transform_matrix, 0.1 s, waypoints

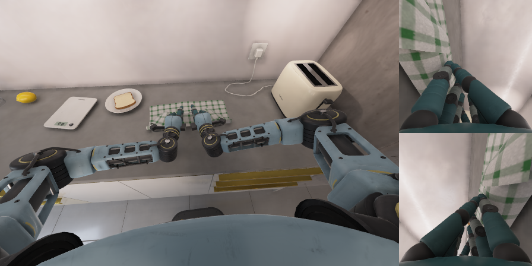R 555 -48 92, 97 15 -19, -19 -3 -98, 0, tips 18 20 129, 19 30 141, -19 10 140, -19 -12 140. L 556 44 92, 97 -14 -19, 19 -3 98, 0, tips 18 -20 129, 19 -30 141, -19 -12 140, -19 10 139. Base. Camera 125 -8 539, 56 -6 -83, -11 -99 0
right matrix: 0.152 -0.190 0.970 0.555 -0.988 -0.026 0.150 -0.048 -0.003 -0.981 -0.192 0.092; gripper: 0.000; thumb: 0.018 0.020 0.129; index: 0.019 0.030 0.141; middle: -0.019 0.010 0.140; ring: -0.019 -0.012 0.140
left matrix: 0.145 0.192 0.971 0.556 0.989 -0.026 -0.143 0.044 -0.002 0.981 -0.193 0.092; gripper: 0.000; thumb: 0.018 -0.020 0.129; index: 0.019 -0.030 0.141; middle: -0.019 -0.012 0.140; ring: -0.019 0.010 0.139
base: 0.000 0.000 0.000

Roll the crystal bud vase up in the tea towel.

right matrix: 0.151 -0.192 0.970 0.555 -0.988 -0.024 0.149 -0.048 -0.006 -0.981 -0.194 0.091; thumb: 0.018 0.035 0.118; index: 0.019 0.010 0.139; middle: -0.019 0.010 0.139
left matrix: 0.145 0.192 0.971 0.555 0.989 -0.026 -0.143 0.044 -0.002 0.981 -0.193 0.090; thumb: 0.018 -0.034 0.120; index: 0.019 -0.004 0.138
base: 0.000 -0.001 0.000
